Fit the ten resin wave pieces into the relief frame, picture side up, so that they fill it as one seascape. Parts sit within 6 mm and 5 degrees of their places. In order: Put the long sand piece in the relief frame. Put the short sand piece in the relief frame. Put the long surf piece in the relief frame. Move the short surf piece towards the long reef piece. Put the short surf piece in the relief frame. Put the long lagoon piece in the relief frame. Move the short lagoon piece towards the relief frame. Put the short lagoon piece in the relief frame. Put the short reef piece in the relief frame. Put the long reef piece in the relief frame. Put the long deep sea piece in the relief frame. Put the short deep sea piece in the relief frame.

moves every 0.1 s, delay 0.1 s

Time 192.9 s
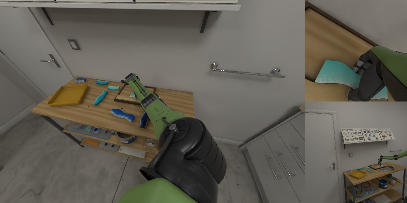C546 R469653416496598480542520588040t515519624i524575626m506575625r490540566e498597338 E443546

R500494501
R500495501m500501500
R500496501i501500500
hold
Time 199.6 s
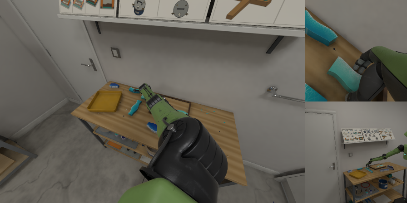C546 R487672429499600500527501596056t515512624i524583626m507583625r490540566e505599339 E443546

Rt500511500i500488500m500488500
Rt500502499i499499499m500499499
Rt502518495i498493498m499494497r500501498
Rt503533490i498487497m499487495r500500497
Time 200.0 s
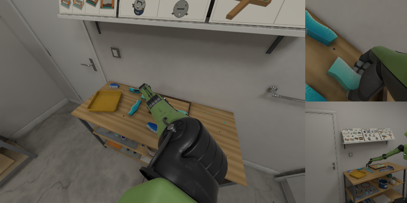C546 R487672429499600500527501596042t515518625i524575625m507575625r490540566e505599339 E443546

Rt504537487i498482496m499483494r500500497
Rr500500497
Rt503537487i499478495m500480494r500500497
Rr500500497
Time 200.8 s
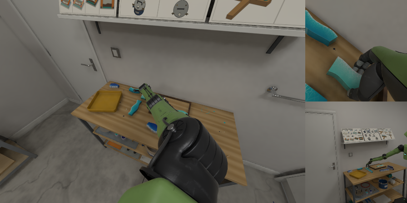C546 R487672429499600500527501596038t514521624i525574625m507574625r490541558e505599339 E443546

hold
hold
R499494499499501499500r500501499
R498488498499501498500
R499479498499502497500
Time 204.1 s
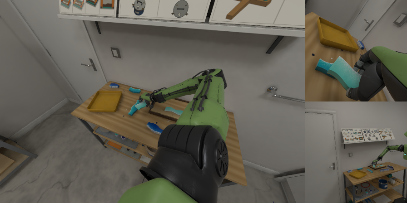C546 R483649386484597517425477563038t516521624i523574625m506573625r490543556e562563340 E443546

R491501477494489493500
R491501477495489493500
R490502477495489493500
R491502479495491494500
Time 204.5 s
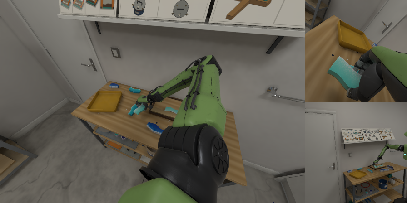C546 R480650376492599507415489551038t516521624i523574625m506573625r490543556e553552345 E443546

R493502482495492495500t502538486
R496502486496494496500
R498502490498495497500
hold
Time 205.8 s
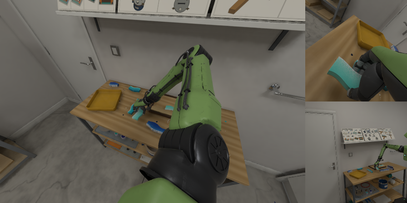C546 R477651367500600499408500539038t515521624i523574625m506573625r490543556e543545349 E443546

R498528500e497523501
R497526501e499523500
R497523501e501523500
R497516501e502520499
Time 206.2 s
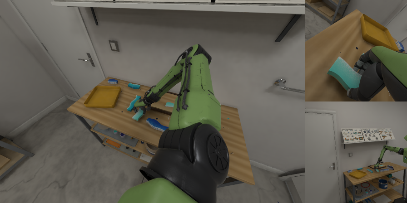C546 R478652367501600499408502539038t515521624i523574625m506573625r490543556e542545349 E443546

hold
hold
hold
hold
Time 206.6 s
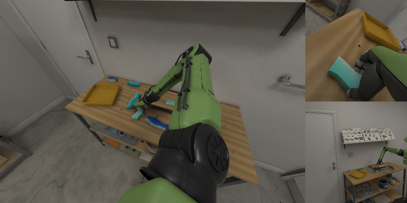C546 R477651367500600499408500539038t515521624i523574625m506573625r490543556e543545349 E443546

hold
Rt501526493i500487497m500488496
Rt500506499i500497499m500497499
R500500499t500499500i500501500m500501500
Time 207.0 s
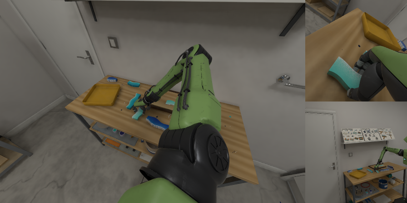C546 R477651367500600499408500539038t514520624i524574625m506574625r490543556e543545349 E443546

Rt501498500i499503500m499502500
Rt501497500i500503500m500503500
R500500500t500495500i500505500m500505500r500500501
Rt500490500i500508500m500509500r500498505
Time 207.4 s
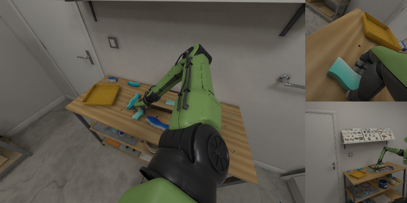C546 R477651367500600499408500539045t515517624i523577625m506577625r490543556e543545349 E443546

Rt500493500i500505500m500505500r500499505
Rt500497500r500499505
Rr500499505
Rr500499505
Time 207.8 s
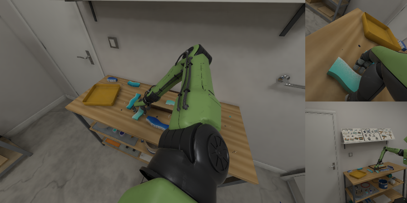C546 R477651367500600499408501539059t515509624i524583625m506583625r490541562e543545349 E443546

hold
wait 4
R500499500
R500496500
R500491500e500491500
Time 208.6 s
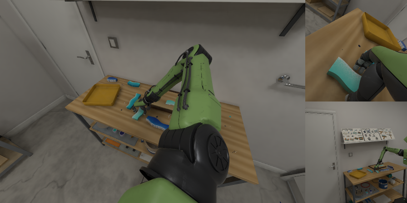C546 R477651367500600499408501539058t515510624i524583625m506583625r490541566e543545349 E443546

R500485500e500485500
R500479499e501481500
R500474499e501478500
R500470499e502477499
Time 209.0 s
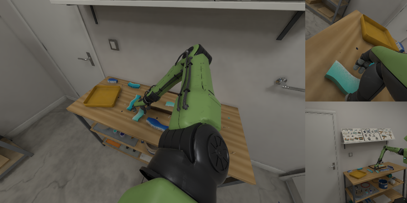C546 R477651367500600499408500539058t515510624i524583625m506583625r490541566e543545349 E443546

R501471500e502477500
R502472499e501477500
R502473499e500477500
R502472499e500476500
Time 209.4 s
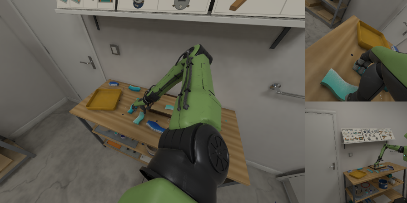C546 R476650367499600499408499539058t515510624i524583625m506583625r490541566e543545349 E443546

R502472499e500476500
R502473499e500477500
R503472499e500477500
R503473499e500477500
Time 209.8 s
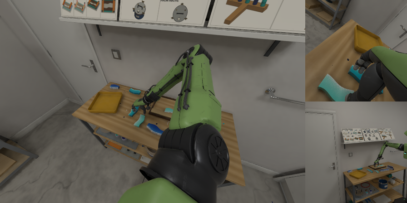C546 R476650367499600499408499539058t515510624i524583625m506583625r490541566e543545349 E443546

R502472499e500477500
R502472499e500477500
R502473499e500476500
R503474499e500477500
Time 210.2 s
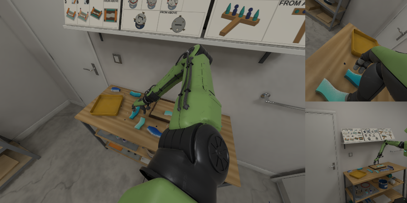C546 R476650367499600499408499539058t515510624i524583625m506583625r490541566e543545349 E443546

R503473499e500477500
R502474499e500476500
R502478499e498476500
R502484499e498481501
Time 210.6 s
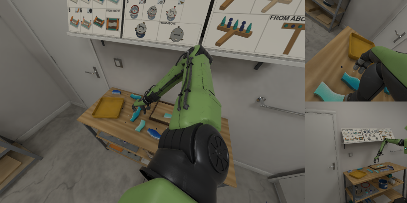C546 R476650367499600499408500539058t515510624i524583625m506583625r490541566e543545349 E443546

R501491500
hold
hold
hold
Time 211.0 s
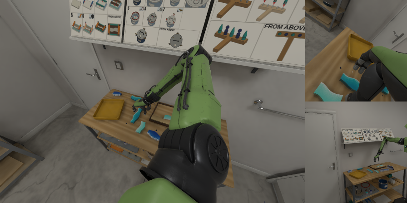C546 R477651367500600499408500539058t515510624i524583625m506583625r490541566e543545349 E443546

hold
hold
R501500502500503501500
R503501506500506502500
R506501509500510504500
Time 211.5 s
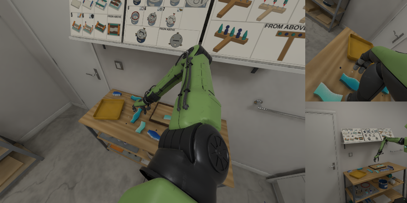C546 R477651367500600499408500540058t515510624i524583625m506583625r490541566e543545349 E443546

R508501512500513506500
R510502513500515507500
R511503513500516507500
R511503511500516507500
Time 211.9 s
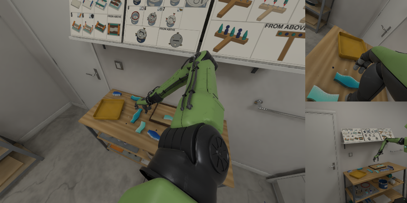C546 R480652372492600500417494555058t515510624i524583625m506583625r490541566e551551346 E443546

R510504510500516507500
R510505510500516507500
R510505511500516507500
R509505511500516507500
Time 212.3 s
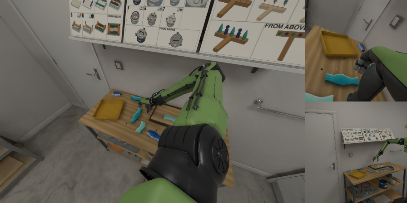C546 R484653376483598502432487572058t515510624i524583625m506583625r490541566e560560341 E443546

R509505510499516507500
R509505509499517507500
R508505510499517507500
R508506509499517507500
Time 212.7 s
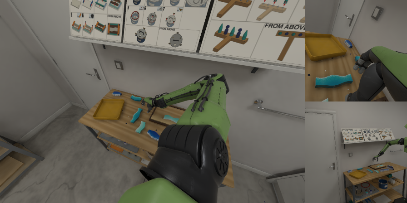C546 R487655381474596506452482586058t515510624i524583625m506583625r490541566e567570336 E443546

R508508509499516506500
R507508509499516506500
R507509509498516506500
R507509509498517506500
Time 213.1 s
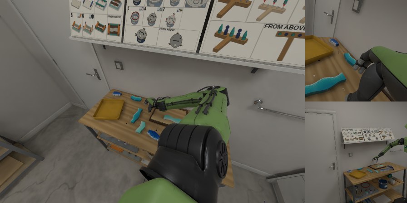C546 R490658385467594511475480595058t515510624i524583625m506583625r490541566e570581330 E443546

R506509508498517506500
R505509508498517506500
R504511508497516506500
R503512507497516506500
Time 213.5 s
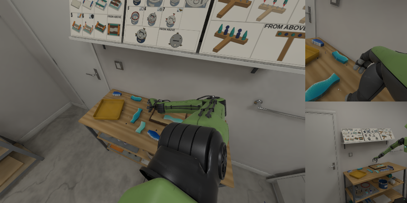C546 R492662389462591517500482598058t515510624i524583625m506583625r490541566e570591325 E443546

R502512506497517505500
R502512506497517505500
R501512506496517505500
R501513505496516505500
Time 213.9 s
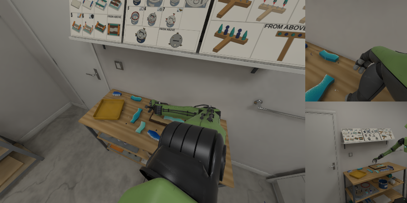C546 R493667392460589522525488596058t515510624i524583625m506583625r490541566e566602320 E443546

R501513504496516505500
R501513504496517504500
R500513504495517504500
R498513503495516504500
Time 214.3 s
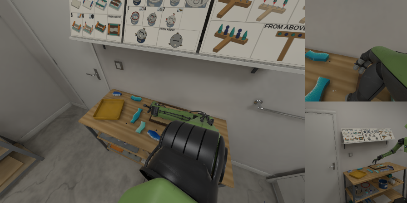C546 R494673394459587526547496588058t515510624i524583625m506583625r490541566e559611316 E443546

R497512503495516504500
R497512502495517503500
R497512501494517503500
R496512500494516502500
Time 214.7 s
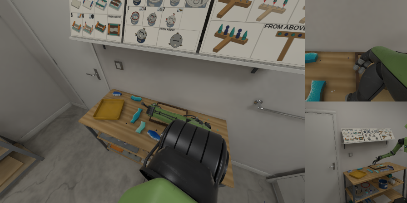C546 R493678396460587529566505575058t515510624i524583625m506583625r490541566e550617315 E443546

R495512499494516502500
R494512497494516502500
R494512496493517502500
R493512496493517501500
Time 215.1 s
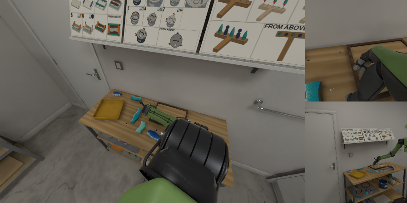C546 R491683395464588530581514557058t515510624i524583625m506583625r490541566e540622315 E443546

R492511496493516501500
R492510494493516500500
R492509493493516500500
R492508492492516499500
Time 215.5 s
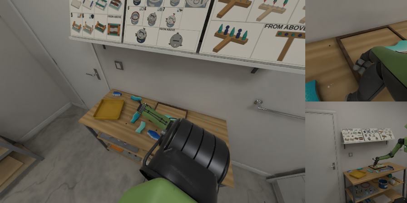C546 R489688394469591528592520535058t515510624i524583625m506583625r490541566e528624316 E443546

R491507490492516499500
R490506489492516498500
R490505487492515498500
R490504485491515497500
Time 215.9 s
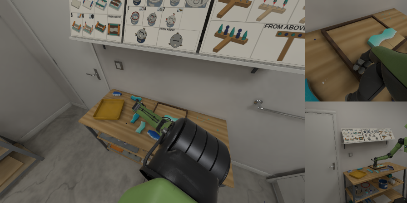C546 R485692390476594524597522511058t515510624i524583625m506583625r490541566e516623318 E443546

R490503484491515497500
R490501482491515496500
R490500480491515495500
R490499479491514494500
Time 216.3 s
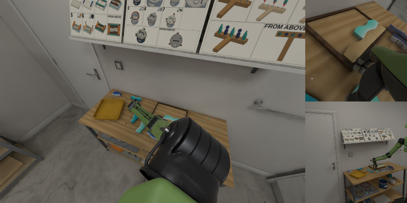C546 R482693383485597517598518488058t515510624i524583625m506583625r490541566e505620320 E443546

R490498478491513494500
R491497478492512494500
R492497480492510494500
R495497484494508495500
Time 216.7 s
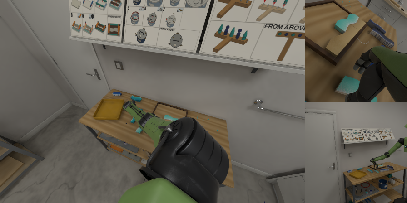C546 R478693374494600507594507468058t515510624i524583625m506583625r490541566e494615322 E443546

R496498488496505496500
R498499493498503498500
R500499498499501499500
hold
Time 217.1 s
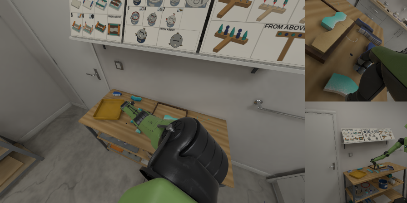C546 R477692369500600501591500459058t515510624i524583625m506583625r490541566e489612323 E443546

hold
R500500500
hold
R500505500e500507500
R500513500e500515500
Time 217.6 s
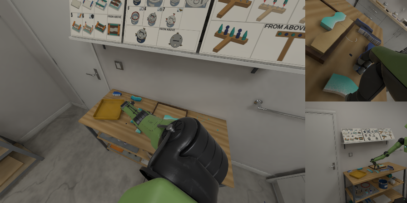C546 R477692369500600500591500459058t515510624i524583625m506583625r490541566e489612323 E443546

R500521500e499520500
R499523501e499521501
R499521500e500522500
R499514500e501516500
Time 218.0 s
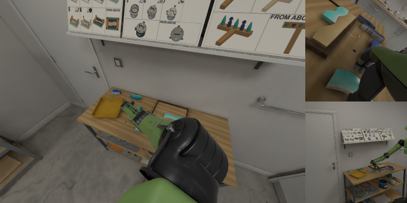C546 R477692369500600500591500459058t515510624i524583625m506583625r490541566e488611323 E443546

R500505500
hold
hold
hold
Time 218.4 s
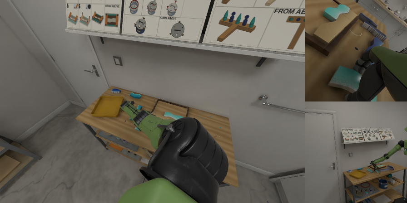C546 R477691369500600500591500459058t515510624i524583625m506583625r490541566e489612323 E443546

hold
Rt500508500i500492500m500493500
Rt500512500i500488500m500488500
Rt500511500i500488500m500488500
Rt500510500i500496500
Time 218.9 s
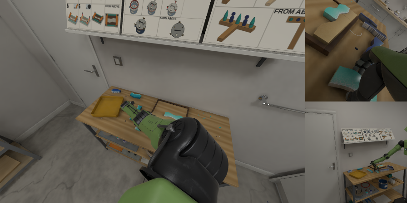C546 R477692369500600500591500459045t515516625i524576625m506577625r490541566e489612323 E443546

Rt501504499i500498499m500498499
Rt502519495i499491498m500492497r500500498
Rt503533489i498483496m500485494r500500497
Rt504538486i498480495m499482493r500500497
Rt504538486i498478494m499480493r500500497
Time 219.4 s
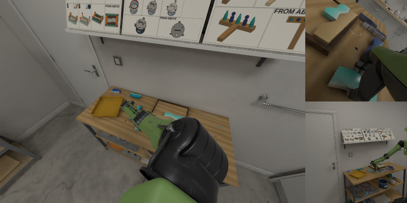C546 R477692369500600500591500459037t515521624i524573625m506572625r490541564e489612323 E443546

Rr500500497
Rr500500497
Rr500500497
hold
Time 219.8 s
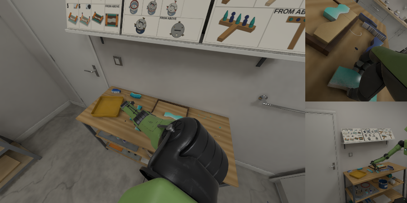C546 R477692369500600500591500459036t515521624i524573625m506572625r490541560e489612323 E443546

Rr500501497
hold
hold
R500498500t504537486m500481493r500501499
R500492500e499491500
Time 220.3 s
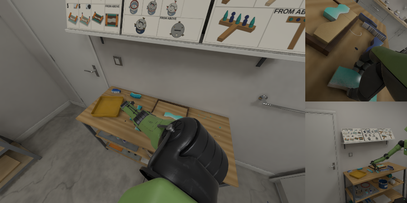C546 R477692369500600500591500459036t515521624i524573625m506572625r490542557e489612323 E443546

R500483500e499482500
R500475499e500477500
R500472499e502479499
R500473499e502478499
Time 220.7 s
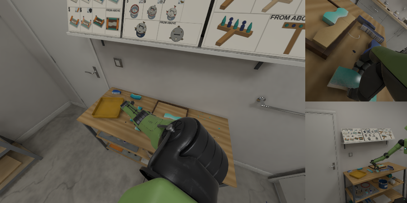C546 R477691369500600500591500459036t515521624i525573625m507572625r490542556e489612323 E443546

R500478500e499476501
R500486500e497479501
hold
R500499499
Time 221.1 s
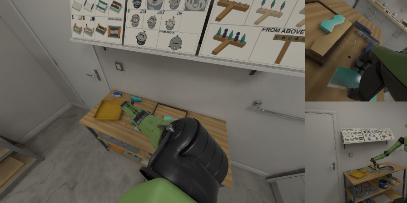C546 R477691369500600500591500459036t515521624i525573625m507572625r490542556e489612323 E443546

hold
hold
hold
B499500496
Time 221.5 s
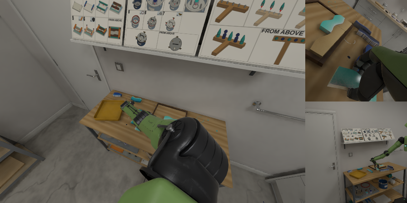C546 R477692369500600500591500459036t515521624i525573625m507572625r490542556e489612323 E443546

B494500483
R501500500 B486500464
B480501446
R505499500 B477501435
